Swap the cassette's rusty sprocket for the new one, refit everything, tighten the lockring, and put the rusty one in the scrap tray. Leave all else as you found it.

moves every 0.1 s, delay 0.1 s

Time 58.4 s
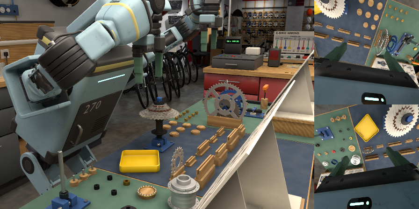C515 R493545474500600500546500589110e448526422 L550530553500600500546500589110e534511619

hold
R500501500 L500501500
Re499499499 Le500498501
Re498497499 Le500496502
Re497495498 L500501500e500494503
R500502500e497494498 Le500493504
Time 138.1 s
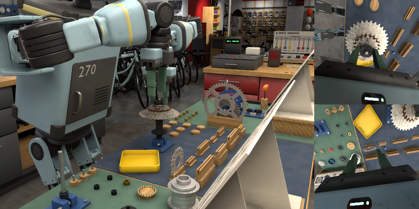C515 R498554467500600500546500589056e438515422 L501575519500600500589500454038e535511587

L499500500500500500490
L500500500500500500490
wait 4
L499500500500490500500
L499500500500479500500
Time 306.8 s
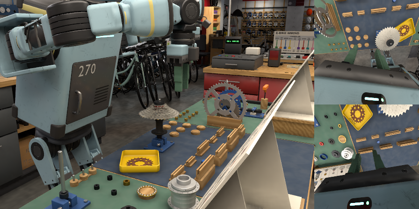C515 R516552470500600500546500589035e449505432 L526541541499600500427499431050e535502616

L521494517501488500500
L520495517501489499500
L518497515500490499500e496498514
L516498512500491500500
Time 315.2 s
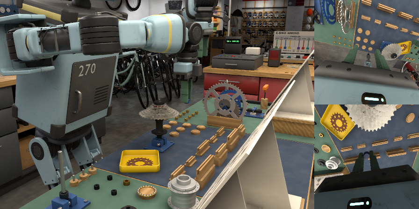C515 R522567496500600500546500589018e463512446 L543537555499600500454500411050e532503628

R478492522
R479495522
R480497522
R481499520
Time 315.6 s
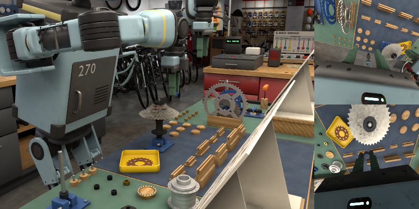C515 R512563506500600500546500589018e463509446 L543537555499600500454500411050e532503628

R482501518
R483503516
R486504514
R489505511
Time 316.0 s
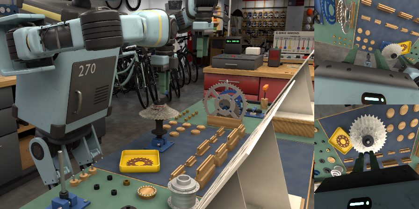C515 R504564514500600500546500589018e464509448 L543537555499600500454500411050e532503628

R492507509
R494508507
R496508505e501500502
R498506503
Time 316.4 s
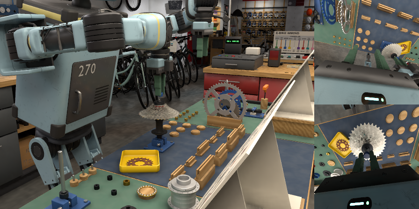C515 R501567518500600500547500589018e465510449 L543537555499600500454500411050e532503628

R499503502
R499502501
hold
R500500500 L500500500
hold
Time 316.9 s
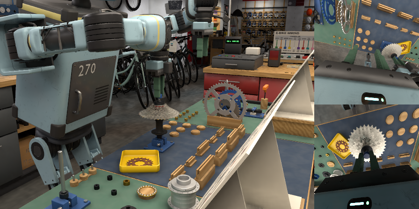C515 R501568518500600500546500589018e466510450 L543537555500600500454500411050e532503628

hold
R500501501
R501503501
R501503500
R501502500
R500502500
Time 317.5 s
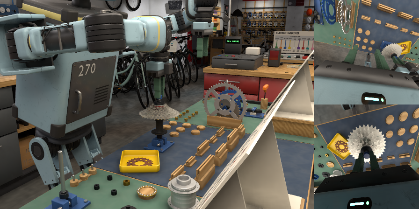C515 R501569519500600500546500589018e466511450 L543537555499600500454500411050e532503628

R500503500
R500503500
R501504500
R501505500
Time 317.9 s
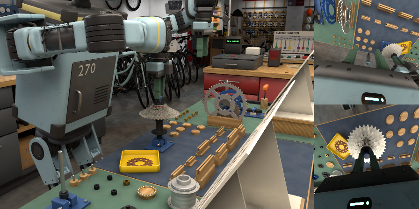C515 R501570519500600500546500589018e466511450 L543537555500600500454500411050e532503628

R500500500
hold
hold
hold
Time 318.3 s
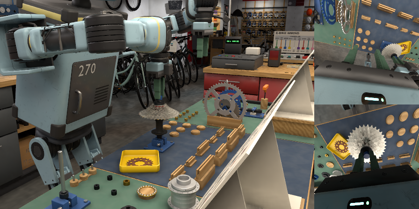C515 R501570519500600500546500589018e466511450 L544537555499600500454500411050e532503628

hold
hold
R501500500
R501501499
hold
R501502499
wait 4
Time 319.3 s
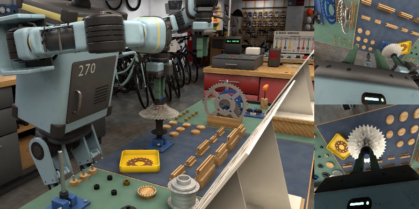C515 R501570519500600501546500589018e466511450 L543537555499600500454500411050e532503628

hold
hold
R501501499
hold
R501502499
hold
hold
R501501499
hold
hold
R501502499
R501503499
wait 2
R501504499
hold
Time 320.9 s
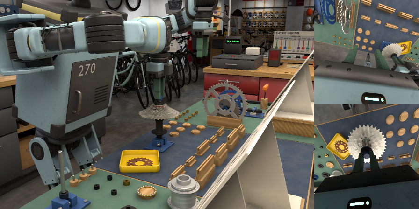C515 R501570519500600501546499589018e466511450 L543537555500600500454500411050e532503628

R500503500
R501503499
R502503499
hold
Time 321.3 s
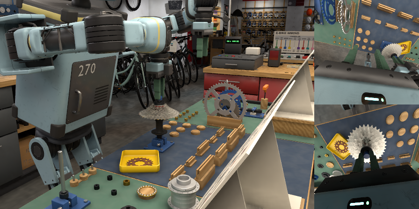C515 R501570519500600501546499589018e466511450 L543537555499600500454500411050e532503628

R501503499
R500503499
hold
R502504499
hold
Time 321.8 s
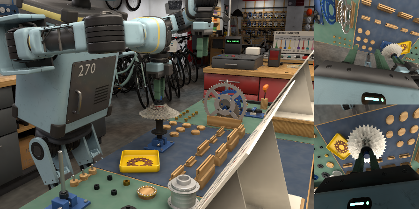C515 R501570519500600501546499589018e466511450 L543537555500600500454500411050e532503628

R502502498
R501501498
R500502498
R500504498
R500505499
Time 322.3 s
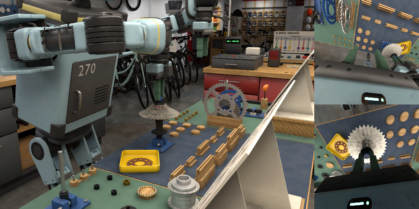C515 R501571519500600501546499589018e466512449 L543537555500600500454500411050e532503628

R500505499
R500506499
R500506499500500500500
R500507499
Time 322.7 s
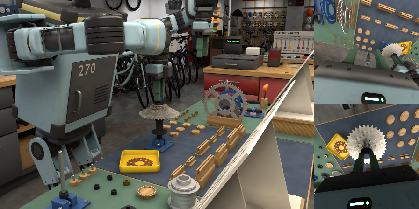C515 R501572519501600501546499589018e466512450 L543537555500600500454500411050e532503628

hold
R500507500500500500500
R500506500499500500500
hold
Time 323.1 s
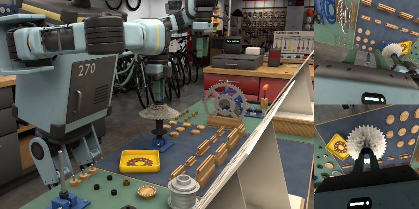C515 R501572519501600501546499589018e466512450 L543537555499600500454500411050e532503628

R501500500501500500500 L501500500
hold
hold
R501500500500500500500
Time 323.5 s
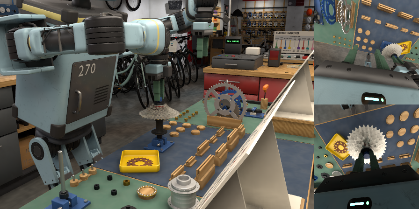C515 R501572519501600501546499589018e466512449 L543537555500600500454500411050e532503628

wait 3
R501499499
R501499500
R500500500500500500500
hold
hold
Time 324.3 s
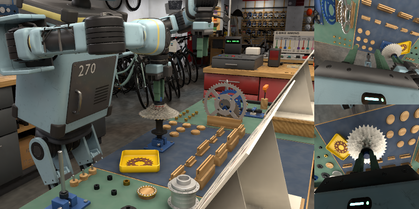C515 R501572519501600500546499589018e466512450 L543537555500600500454500411050e532503628

L500500500
hold
hold
R501500500501500500522
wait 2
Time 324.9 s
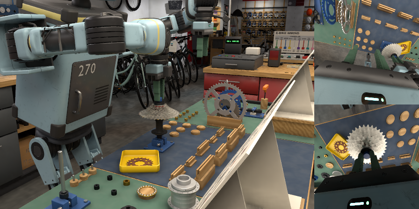C515 R501572519501600501547499589027e466512450 L543537555500600500454500411050e532503628

hold
hold
R500499500
R500496500
R500492500
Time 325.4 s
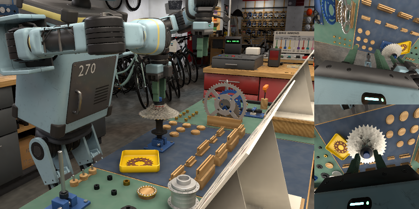C515 R501571519501600501546499589040e466512449 L543537555500600500454500411050e532503628

R499489500500500500505
R499485499
R500481498
R500478496
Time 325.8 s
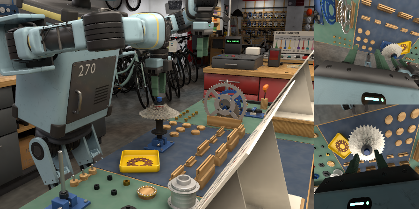C515 R501565518501600501546499589045e465510449 L543537555499600500454500411050e532503628

R498476493
R496478487
R494483481500500500503
R492485473
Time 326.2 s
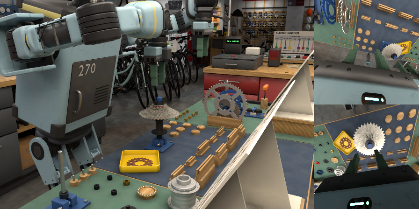C515 R499555513501600501546498589048e461504445 L543537555499600500454500411050e532503628

R491484466
R491485461
R492486460499500500504e473495475
R492487461
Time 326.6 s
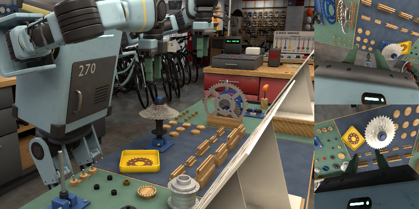C515 R495548496502600501547498589052e450502433 L543537555499600500454500411050e532503628

R492487463
R493488464
R494488465500500500504
R494490466
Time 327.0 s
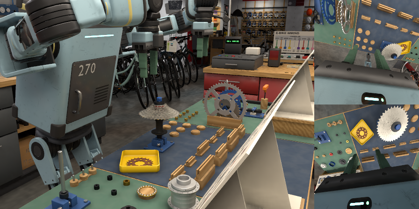C515 R492543482502600501546499589056e441502427 L543537555499600500454500411050e532503628

R495491467e478498488
R495492469
R495493473500500500503
R496495475
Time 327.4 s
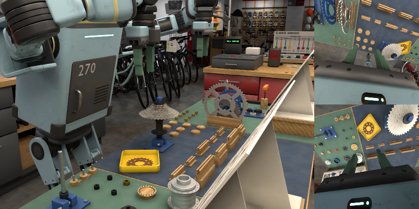C515 R489539467502600501546498589059e429502420 L543537555499600500454500411050e532503628

R498496477
R498497480
R498498484
R498498490
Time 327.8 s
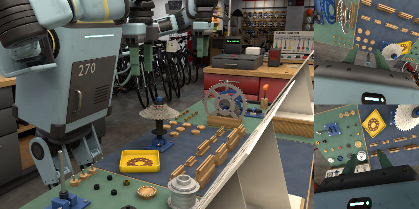C515 R488537458502600501546498589059e425503418 L543537555499600500454500411050e532503628

R499499494500500500504
R500499497
hold
R500500500499500500497
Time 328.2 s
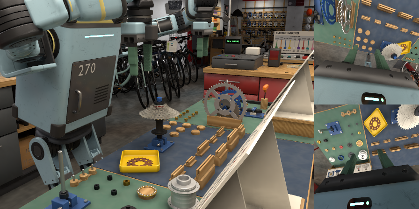C515 R488537456502600501546498589063e423504417 L543537555499600500454500411050e532503628

hold
hold
hold
hold
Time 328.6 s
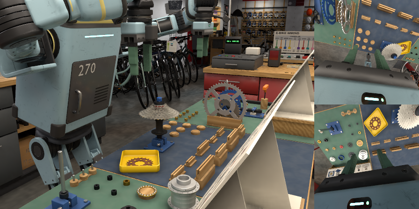C515 R488537456502600500546499589060e423503417 L543537555499600500454500411050e532503628

hold
hold
hold
hold
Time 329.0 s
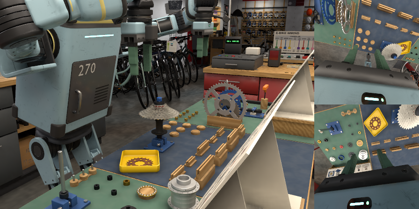C515 R488537456502600500546499589060e423503417 L543537555499600500454500411050e532503628

hold
hold
hold
hold
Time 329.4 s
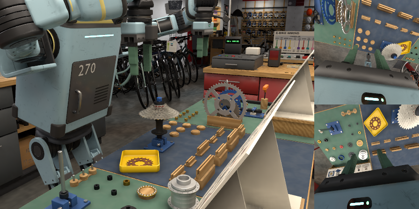C515 R488537456502600500546499589060e423503417 L543537555499600500454500411050e532503628

done
